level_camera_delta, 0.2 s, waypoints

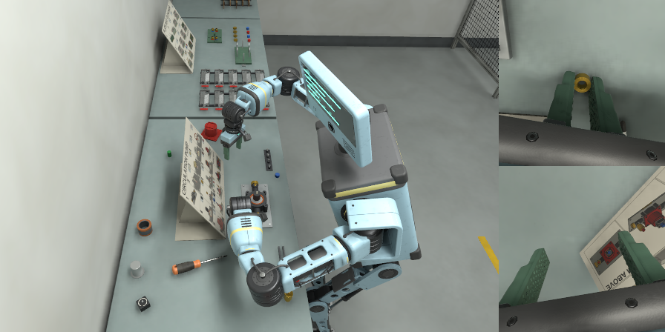R -21 1138 1232, 0 100 0, -56 0 -83, 76. L 15 1246 849, 0 100 0, -6 0 -100, 17. Base. Camera 1260, 3 70 71, 100 -4 0

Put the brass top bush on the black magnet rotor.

R500500500 L507470518500500500492 B500500500
